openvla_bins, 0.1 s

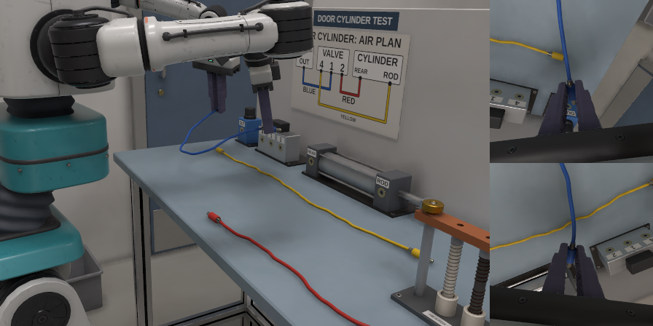R 58 -91 1179, 15 85 50, -3 -50 86, 14. L -77 -162 1387, 2 83 55, -86 -27 43, 14. Base. Camera 404, 3 -95 -30

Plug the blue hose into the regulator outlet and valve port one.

122 129 144 131 117 124 0 128 131 136 128 141 134 1 128 128 128
